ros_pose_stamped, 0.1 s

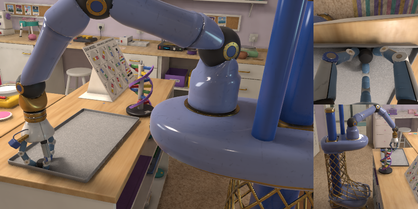R 552 125 779, 0 0 -100, 82 -57 0, 36, tips 0 -25 146, 22 13 146, -24 14 147. Base. Camera 84 736 1270, 17 -91 -38, -98 -20 4
pose: {position: {x: 0.5517, y: 0.1251, z: 0.7788}, orientation: {x: -0.886, y: -0.463, z: 0.002, w: 0.000}}
gripper: {position: 0.0362}
thumb: {thumb_x: 0.0000, thumb_y: -0.0247, thumb_z: 0.1463}
index: {index_x: 0.0222, index_y: 0.0131, index_z: 0.1465}
middle: {middle_x: -0.0241, middle_y: 0.0140, middle_z: 0.1467}
base: {forward: 0.0000, left: 0.0000, turn_left: 0.000}

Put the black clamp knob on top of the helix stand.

pose: {position: {x: 0.5515, y: 0.1264, z: 0.7776}, orientation: {x: -0.886, y: -0.464, z: 0.001, w: 0.003}}
gripper: {position: 0.0275}
thumb: {thumb_x: 0.0000, thumb_y: -0.0219, thumb_z: 0.1463}
index: {index_x: 0.0194, index_y: 0.0110, index_z: 0.1464}
middle: {middle_x: -0.0199, middle_y: 0.0114, middle_z: 0.1460}
